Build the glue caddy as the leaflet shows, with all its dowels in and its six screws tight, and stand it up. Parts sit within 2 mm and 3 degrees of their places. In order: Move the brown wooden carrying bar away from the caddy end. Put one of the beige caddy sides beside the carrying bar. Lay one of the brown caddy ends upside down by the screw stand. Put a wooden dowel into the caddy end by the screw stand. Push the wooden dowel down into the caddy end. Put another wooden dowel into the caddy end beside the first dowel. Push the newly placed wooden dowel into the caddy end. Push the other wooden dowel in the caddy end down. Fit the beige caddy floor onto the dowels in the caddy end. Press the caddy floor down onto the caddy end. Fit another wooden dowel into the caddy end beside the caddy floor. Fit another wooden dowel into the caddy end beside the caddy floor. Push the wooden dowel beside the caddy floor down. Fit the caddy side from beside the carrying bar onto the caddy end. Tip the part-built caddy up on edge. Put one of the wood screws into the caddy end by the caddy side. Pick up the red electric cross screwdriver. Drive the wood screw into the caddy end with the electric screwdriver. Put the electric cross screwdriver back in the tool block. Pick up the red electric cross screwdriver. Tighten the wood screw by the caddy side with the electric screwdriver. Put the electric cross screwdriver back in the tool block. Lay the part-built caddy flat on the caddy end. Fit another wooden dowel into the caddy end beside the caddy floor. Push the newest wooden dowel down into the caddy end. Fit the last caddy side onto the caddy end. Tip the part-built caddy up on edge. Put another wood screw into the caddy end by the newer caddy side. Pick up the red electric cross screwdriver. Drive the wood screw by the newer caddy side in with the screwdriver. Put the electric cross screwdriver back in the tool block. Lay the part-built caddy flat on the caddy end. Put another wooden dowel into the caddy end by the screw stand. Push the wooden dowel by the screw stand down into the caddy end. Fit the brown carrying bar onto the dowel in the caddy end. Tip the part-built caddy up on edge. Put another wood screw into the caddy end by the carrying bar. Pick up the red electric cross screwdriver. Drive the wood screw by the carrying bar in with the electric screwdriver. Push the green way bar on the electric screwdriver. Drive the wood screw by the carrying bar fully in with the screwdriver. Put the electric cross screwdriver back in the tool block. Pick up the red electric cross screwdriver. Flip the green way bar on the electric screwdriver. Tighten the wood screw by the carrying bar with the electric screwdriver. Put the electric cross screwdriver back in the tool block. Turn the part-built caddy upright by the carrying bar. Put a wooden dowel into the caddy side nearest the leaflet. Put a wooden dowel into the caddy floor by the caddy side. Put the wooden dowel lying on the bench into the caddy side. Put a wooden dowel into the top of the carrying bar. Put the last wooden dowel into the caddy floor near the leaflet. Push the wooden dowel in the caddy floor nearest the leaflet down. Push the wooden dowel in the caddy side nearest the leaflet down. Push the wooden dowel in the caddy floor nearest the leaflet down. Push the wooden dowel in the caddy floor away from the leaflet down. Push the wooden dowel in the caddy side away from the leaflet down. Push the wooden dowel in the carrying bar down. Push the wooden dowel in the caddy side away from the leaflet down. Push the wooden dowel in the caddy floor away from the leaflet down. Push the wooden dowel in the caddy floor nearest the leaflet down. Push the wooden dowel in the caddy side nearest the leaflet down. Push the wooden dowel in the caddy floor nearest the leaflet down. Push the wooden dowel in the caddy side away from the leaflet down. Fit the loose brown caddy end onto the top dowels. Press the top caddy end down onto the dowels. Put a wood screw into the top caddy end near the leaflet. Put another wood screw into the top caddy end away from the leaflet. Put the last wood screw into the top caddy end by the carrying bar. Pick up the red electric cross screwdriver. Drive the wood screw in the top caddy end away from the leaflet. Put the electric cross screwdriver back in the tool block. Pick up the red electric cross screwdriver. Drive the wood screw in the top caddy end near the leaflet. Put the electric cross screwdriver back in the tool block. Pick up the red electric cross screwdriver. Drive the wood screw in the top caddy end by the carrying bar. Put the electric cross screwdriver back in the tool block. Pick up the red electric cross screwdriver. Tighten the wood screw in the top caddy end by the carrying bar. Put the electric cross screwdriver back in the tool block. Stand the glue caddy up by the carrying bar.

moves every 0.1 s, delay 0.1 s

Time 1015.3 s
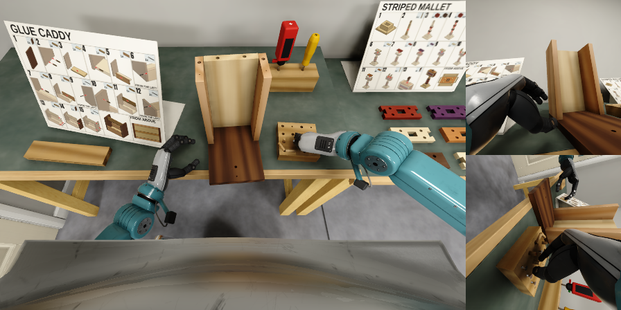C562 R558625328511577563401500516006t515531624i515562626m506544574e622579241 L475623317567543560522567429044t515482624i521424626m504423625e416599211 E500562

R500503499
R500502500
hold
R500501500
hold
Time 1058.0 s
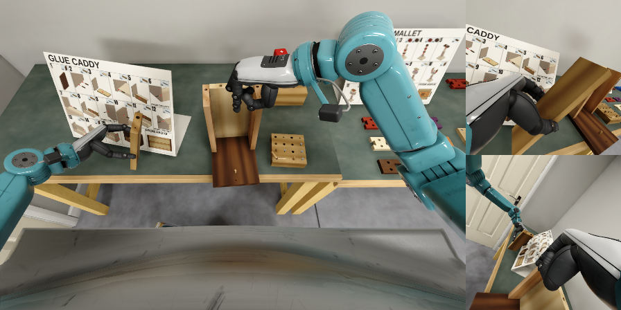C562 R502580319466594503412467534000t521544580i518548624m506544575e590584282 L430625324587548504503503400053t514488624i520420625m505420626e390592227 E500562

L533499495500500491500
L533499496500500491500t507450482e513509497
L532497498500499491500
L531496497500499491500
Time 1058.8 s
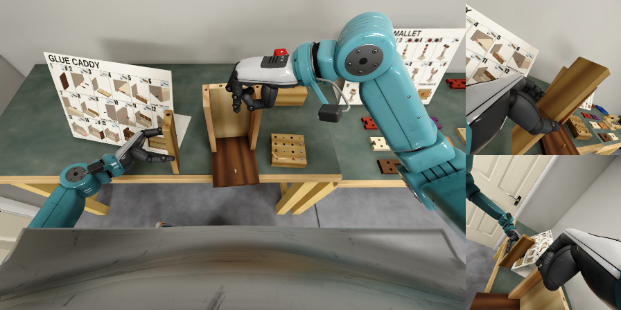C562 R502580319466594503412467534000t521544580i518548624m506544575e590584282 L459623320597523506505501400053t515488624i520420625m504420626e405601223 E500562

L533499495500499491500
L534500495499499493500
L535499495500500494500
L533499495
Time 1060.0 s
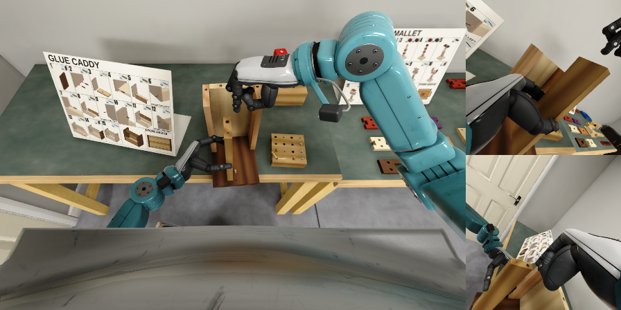C562 R502580319466594503412467534000t521544580i518548624m506544575e590584282 L495622314599511506506501400053t515488624i520420625m504420626e424607221 E500562

hold
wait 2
L501500500
L502501500t504450482
L503503500
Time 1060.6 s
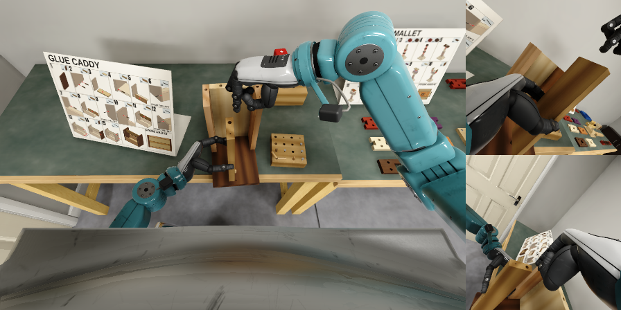C562 R502580319466594503412467534000t521544580i518548624m506544575e590584282 L496622314599511506506501400053t515488624i520420625m504420626e424607221 E500562

L504505501
L504505501
L504504501e499500503
L505504501e497500505
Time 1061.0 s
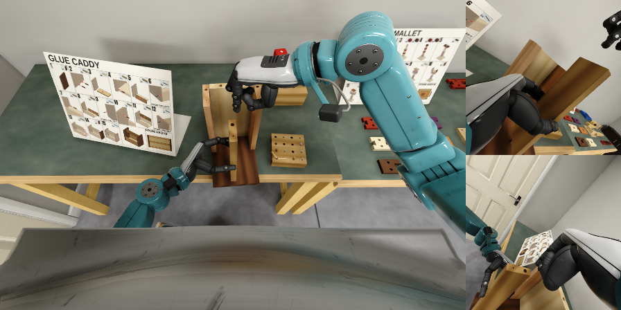C562 R502580319466594503412467534000t521544580i518548624m506544575e590584282 L498624314599511506506501400053t514488624i520420625m504420626e426608222 E500562

L505505502e499500505
L504504501500499500500e501501502
L503503500
L502502499
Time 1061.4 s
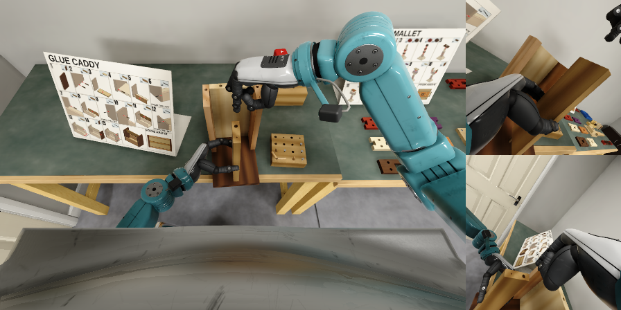C562 R502580319466594503412467534000t521544580i518548624m506544575e590584282 L500626315599511507507501400053t514488624i520420625m504420626e426608223 E500562

L501502500
L500501500
hold
hold
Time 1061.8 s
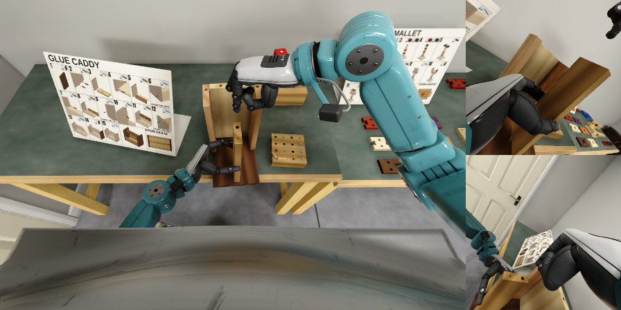C562 R502580319466594503412467534000t521544580i518548624m506544575e590584282 L500627315599511507507501400053t514488624i520420625m504420626e426608223 E500562

hold
L500500500500500501500
L499501501499499501500
L499502501
L500503501
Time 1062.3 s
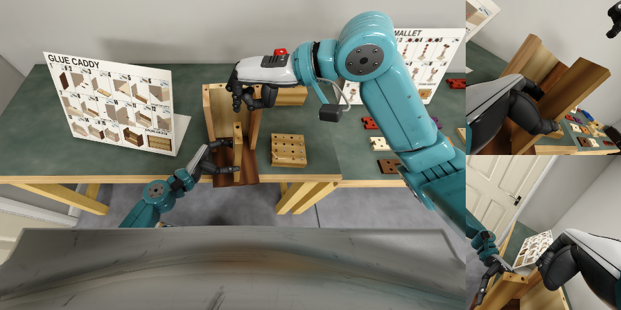C562 R502580319466594503412467534000t521544580i518548624m506544575e590584282 L500627315599512508508500400053t514488624i520420625m504420626e426608223 E500562

L501503500
L501503500e499500502
L500503500e496499503
L500503500e496499503
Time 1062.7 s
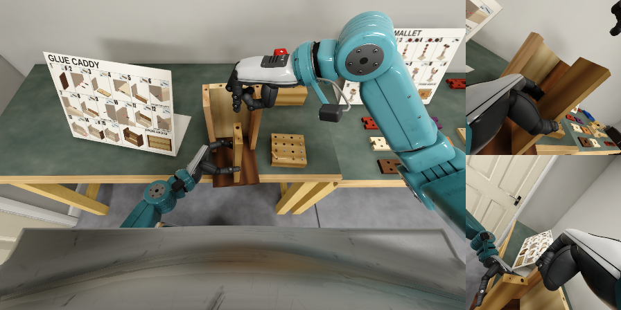C562 R502580319466594503412467534000t521544580i518548624m506544575e590584282 L500629315599512508508500400053t514488624i520420625m504420626e426608224 E500562

Le498500501
hold
hold
hold
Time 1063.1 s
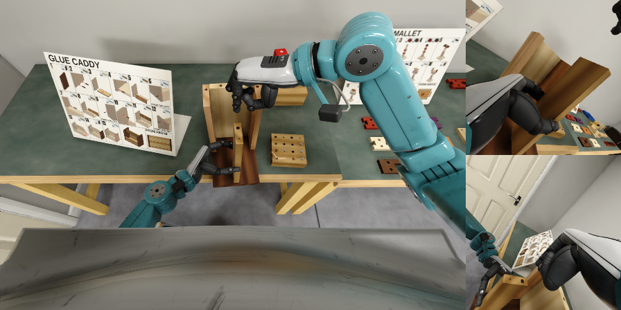C562 R502580319466594503412467534000t521544580i518548624m506544575e590584282 L500629315599512508508500400053t515488624i521420625m505420626e425608224 E500562

R501504501
R501508501
R501513500
R501516499
R501518499
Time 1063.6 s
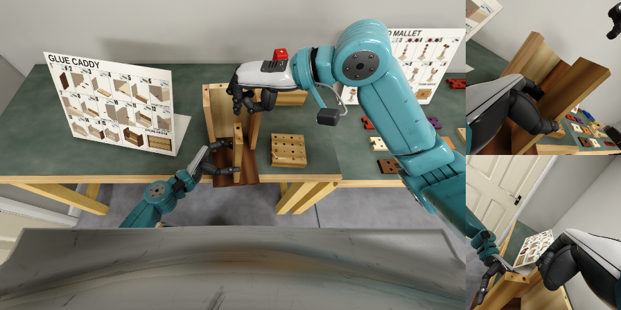C562 R502584319466594503412467534000t521544580i518548624m506544575e591586279 L500629315599512508508500400053t515488624i521420625m505420626e425608224 E500562

R501518500
R501516501499500501500
R502512501
R502508500
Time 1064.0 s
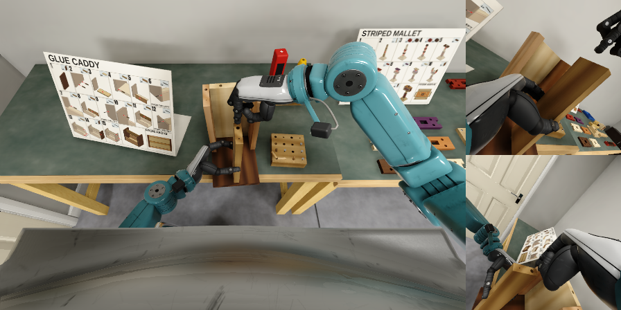C562 R503591319465594502412467534000t521544580i518548624m506544575e592589275 L500629315599512508508500400053t515488624i521420625m505420626e425608224 E500562

R501506500
hold
hold
hold
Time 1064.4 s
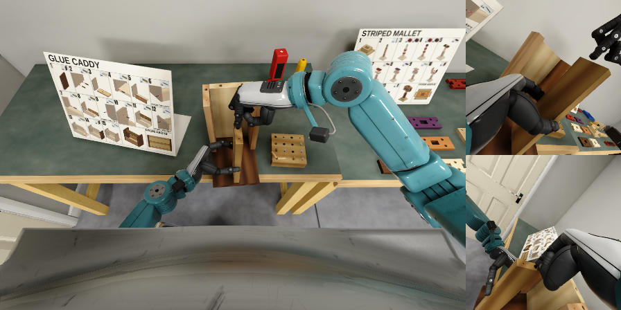C562 R503593319465594502412467534000t521544580i518548624m506544575e593589275 L500629315599512508508500400053t515488624i521420625m505420626e425608224 E500562

R499501501
R497502502
R497504502
R499505501
R500505499
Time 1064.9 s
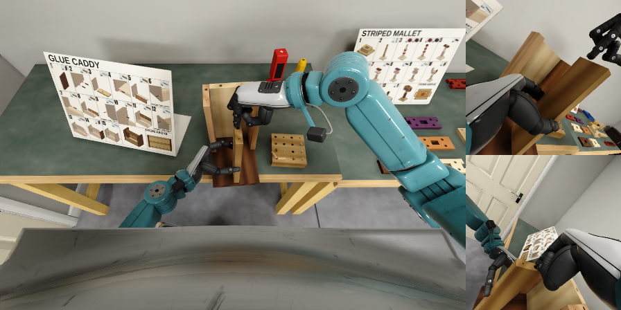C562 R502594320465594502412467534000t521544580i518548624m506544575e592590274 L500629315599512508508500400053t515488624i521420625m505420626e425608224 E500562

R500505499
R501505500
R501507500 L500501500
R501508500i499500500
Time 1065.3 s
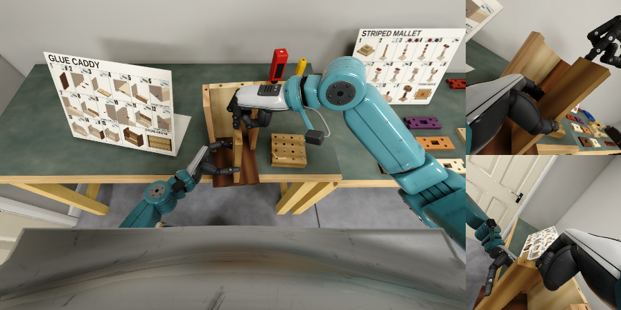C562 R502595319465594503412466534000t521544580i518548625m506544575e592590274 L500629315599512508508500400053t514488624i520420625m505420626e425608224 E500562

R501509500
R501510501
R500511501i500498499 L501500500
R501512501 L501500500
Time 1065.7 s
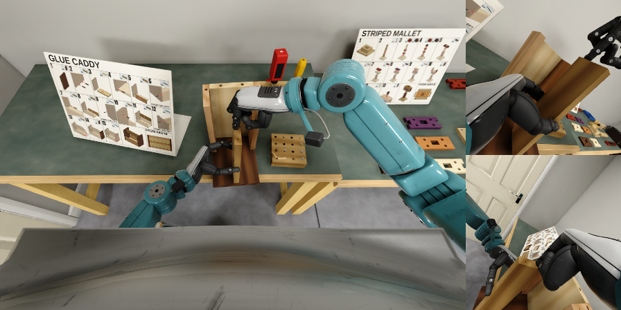C562 R502596319464593503412465533000t521544580i517549625m506544575e592590273 L500630315599513508508500400053t514488624i520420625m504420626e425608224 E500562

R502514500
Ri499500500 L500499501
Ri499501500
Ri500499500
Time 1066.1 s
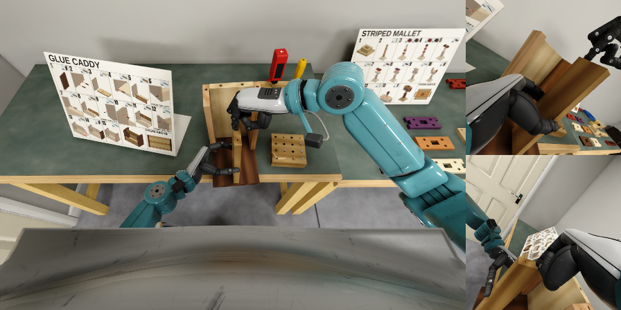C562 R502597319463593503413464533000t521544580i517551625m506544575e593591273 L500630316599513508508500400053t514488624i520420625m504420626e426608225 E500562

hold
hold
R502514502i501494498 L501499500
R503515502i501494498 L501501501
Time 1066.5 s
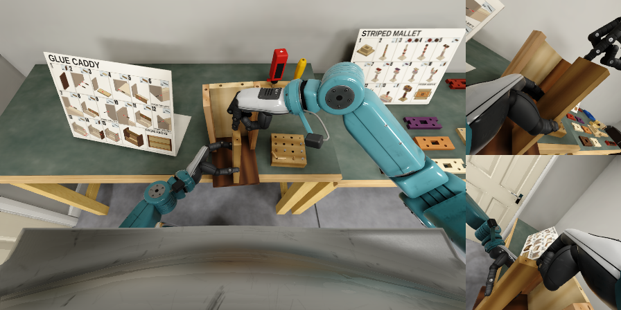C562 R502597319463593503413464533000t521544580i517550625m506544575e593591273 L500630316599513508508500400053t514488624i520420625m504420626e426608225 E500562

R503516502499501497500i501494498 L502501500
R502517502i501494498 L501501500
R502518502i501493498 L501501500
R503519501 L501502501
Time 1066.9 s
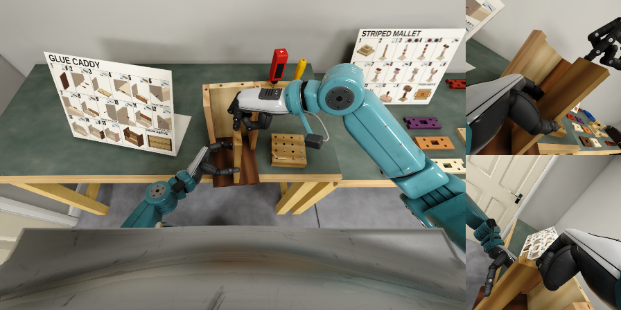C562 R502598320463593504413464533000t521544580i517549625m506544575e593591272 L500631316599512508508500400053t514488624i520420625m504420626e427608225 E500562

R504519501
R504520501 L501501501
Ri501493497
Ri501492497
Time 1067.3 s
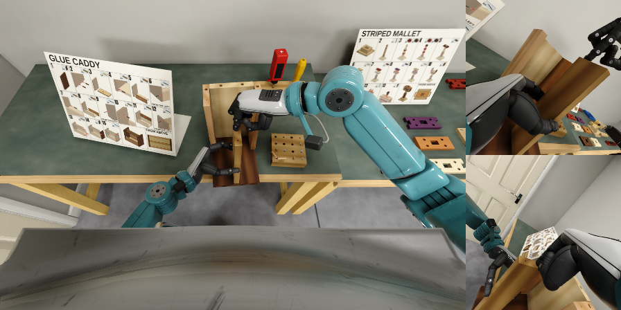C562 R503598320463593504413463533000t521544580i517550625m506544575e593591272 L500631316599512508508500400053t514488624i520420625m504420626e427608225 E500562

Ri501491497
hold
L501500500
R503519502i501491497 L501501500
R503520502 L501502501
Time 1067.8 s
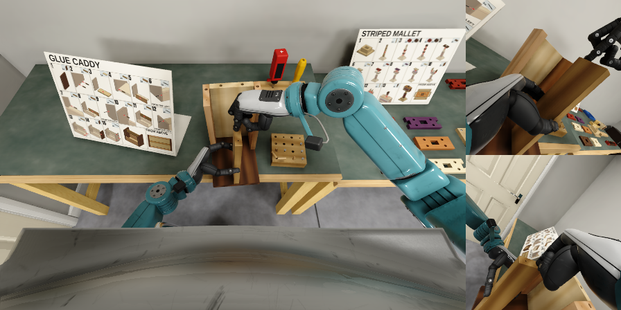C562 R503598320462593504413463533000t521544580i517549625m506544575e593591272 L500631316599512508508500400053t514488624i520420625m504420626e427608225 E500562

R503521501 L502503501
R503521501i501492497 L502503501
R504521501
L501503501
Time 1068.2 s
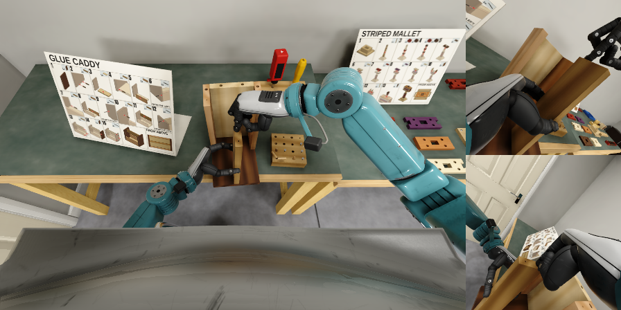C562 R502599320462593504413463533000t521544580i517547624m506544575e594591271 L500632316599512508508500400053t514488624i520420625m504420626e428609225 E500562

hold
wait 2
R504521501
R504523501
hold
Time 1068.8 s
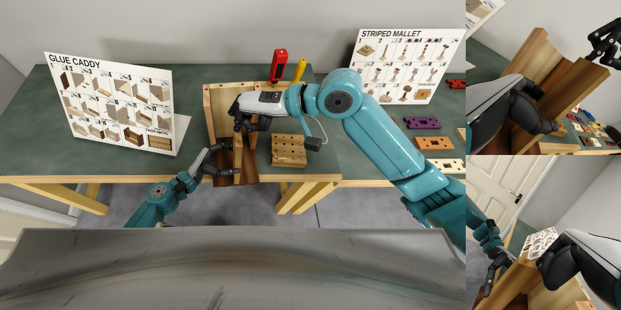C562 R502599320462593504413463533000t521544580i517547624m506544575e594592271 L500632316599512508508500400053t514488624i520420625m504420626e429609225 E500562

R505523501i501493498
hold
R504523502i501493497
Ri501492497
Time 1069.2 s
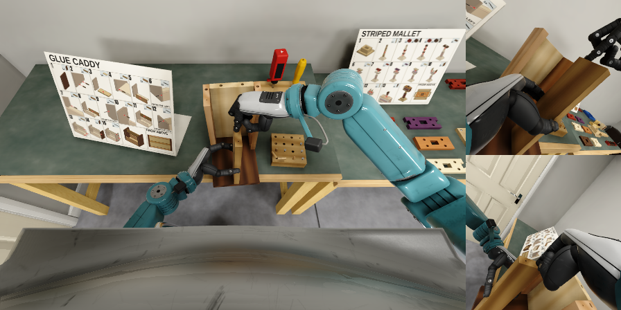C562 R503599320462592504413463533000t521544580i517550625m506544575e594592271 L500632316599512508508500400053t514488624i520420625m504420626e428609225 E500562

Ri501491496
Ri501491497
hold
hold
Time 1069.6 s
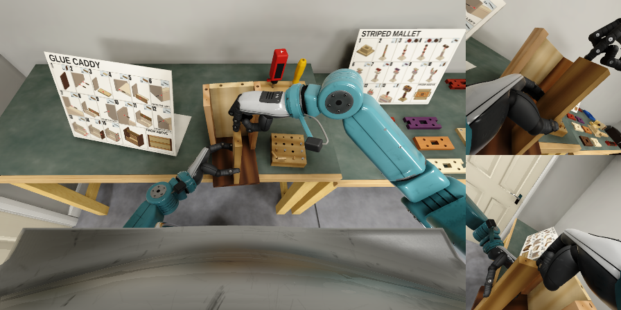C562 R503599320462592504413463533000t521544580i517550625m506544575e594592271 L500632316599512508508500400053t514488624i520420625m504420626e428609225 E500562

R503520503i502490496 L502501501
R503516503 L501500501
R502512503i502490496
R502508503i501489496 L501499501
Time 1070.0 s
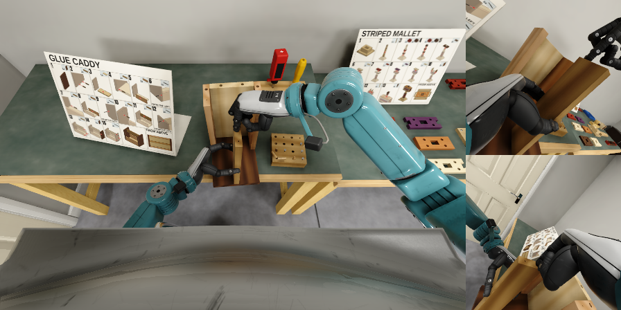C562 R503599320463593504413464533000t521544580i518549625m506544575e594591271 L500632316599512508508500400053t514488624i520420625m504420626e428609225 E500562

R502503502
R501498502i502490496 L501499500
R500494501i501494497 L500499500
R499490501i500498499
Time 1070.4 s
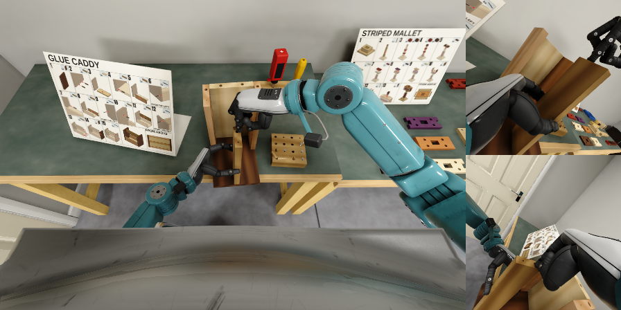C562 R503598320465594503412467534000t521544580i519541622m506544575e593591273 L500632315599512508508500400053t514488624i520420625m504420626e428608224 E500562

R499486500i499505502 L500498499
R499484499i499508503
R499489499 L500498499t507450482m500520494
hold
